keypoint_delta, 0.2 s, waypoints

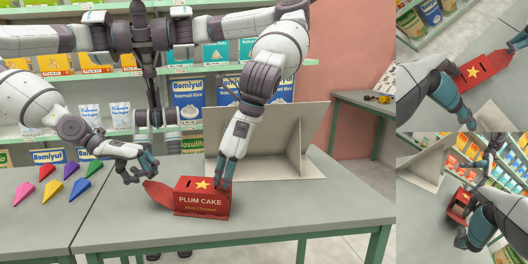R -189 391 654, 33 94 -7, 92 -34 -20, 16, tips 25 32 133, 25 84 135, 8 54 93. L 64 324 635, -11 81 57, 33 -51 79, 119, tips 21 14 152, 30 -130 153, 6 -130 155. Base. Camera 463, -2 34 94, 100 6 0

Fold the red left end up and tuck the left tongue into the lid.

R504506497499500501491504502t500500500i500500500m500500500 L500508498501494504501499508t500500501i500500500m498488498 B500500500
